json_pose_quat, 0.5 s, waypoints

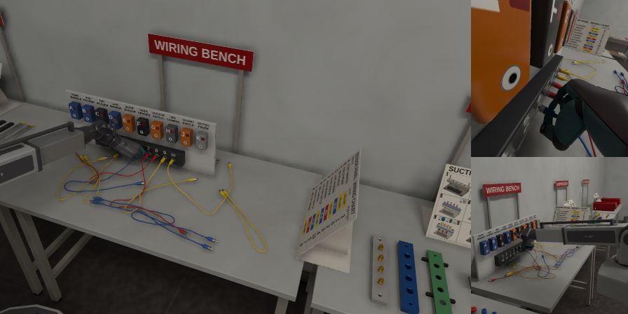R 829 -4 56, 43 14 -89, 31 -95 0, 0, tips 18 37 104, 19 58 104, 7 32 70, -8 29 65, -17 31 57. Base. Camera -51 -1108 1047, 68 44 -58, 57 -82 6
{"arm": {"position": [0.829, -0.004, 0.056], "rotation": [0.036, -0.960, -0.154, -0.231], "gripper": 0.000, "thumb": [0.018, 0.037, 0.104], "index": [0.019, 0.058, 0.104], "middle": [0.007, 0.032, 0.070], "ring": [-0.008, 0.029, 0.065], "little": [-0.017, 0.031, 0.057]}, "base": [0.000, 0.000, 0.000]}

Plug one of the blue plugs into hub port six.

{"arm": {"position": [0.836, -0.001, 0.057], "rotation": [0.036, -0.960, -0.155, -0.230], "thumb": [0.022, 0.056, 0.090], "index": [0.022, 0.043, 0.095], "middle": [0.007, 0.032, 0.071], "ring": [-0.008, 0.029, 0.063], "little": [-0.016, 0.031, 0.057]}}
